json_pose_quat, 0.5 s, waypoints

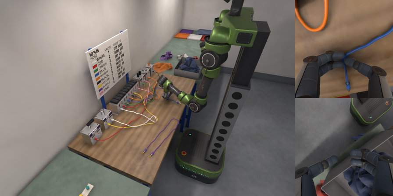R 154 -623 103, -14 10 -98, 57 82 0, 27, tips 0 -22 129, 12 21 131, -12 21 130. L 399 19 9, -2 1 -100, -41 -91 0, 0, tips 0 9 130, 12 -8 131, -12 -7 132. Base. Camera 49 1179 969, 34 -71 -62, -91 -41 -3
{"right": {"position": [0.154, -0.623, 0.103], "rotation": [0.084, -0.299, -0.950, -0.027], "gripper": 0.027, "thumb": [0.000, -0.022, 0.129], "index": [0.012, 0.021, 0.131], "middle": [-0.012, 0.021, 0.130]}, "left": {"position": [0.399, 0.019, 0.009], "rotation": [0.003, -0.978, 0.208, 0.013], "gripper": 0.000, "thumb": [0.000, 0.009, 0.130], "index": [0.012, -0.008, 0.131], "middle": [-0.012, -0.007, 0.132]}, "base": [0.000, 0.000, 0.000]}

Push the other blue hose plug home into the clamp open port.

{"right": {"middle": [-0.012, 0.022, 0.130]}, "left": {"position": [0.420, 0.020, 0.003], "rotation": [0.003, -0.970, 0.242, -0.002], "thumb": [0.000, 0.001, 0.126], "index": [0.012, -0.002, 0.128], "middle": [-0.012, -0.001, 0.128]}, "base": [0.000, 0.000, -0.001]}
